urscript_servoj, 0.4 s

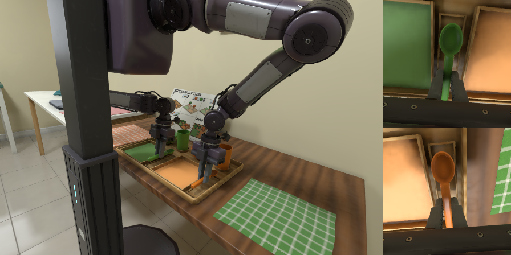R joints 28 78 -90 127 -48 -37 -56, 145 -279 50, -14 0 -99, -2 -100 0, 13. L joints -16 13 -58 110 -5 -94 -116, 145 -38 52, -14 0 -99, -1 -100 0, 13. Torso joints 843. Base. Camera -315 -597 415, 73 61 -31, 66 -75 7
servoj([0.4895, 1.3692, -1.5665, 2.2122, -0.8299, -0.6466, -0.9707]) # right
rq_move(225) # right
servoj([-0.2874, 0.2307, -1.0209, 1.9204, -0.0859, -1.6457, -2.0283]) # left
rq_move(225) # left
set_torso([0.843])
set_base([0.000, 0.000, 0.0000])

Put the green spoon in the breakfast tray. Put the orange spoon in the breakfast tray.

servoj([0.4815, 1.3498, -1.5705, 2.1847, -0.8127, -0.6473, -0.9851]) # right
rq_move(255) # right
servoj([-0.2853, 0.2261, -1.0117, 1.8950, -0.0901, -1.6252, -2.0334]) # left
rq_move(255) # left
set_base([0.000, 0.000, 0.0001])
